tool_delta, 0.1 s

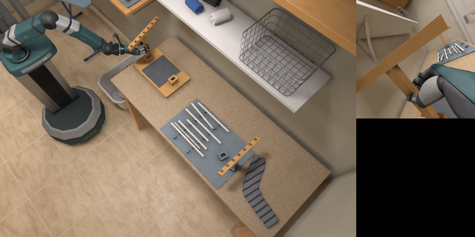R -242 1338 1122, 73 20 65, 67 0 -75, 11, tips 16 33 124, 22 59 125, 4 59 125. Base. Camera 1531, -2 91 41, 100 3 0

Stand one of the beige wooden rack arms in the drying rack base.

R496499501500500500489t505540479i498474487m501485492 B500500500
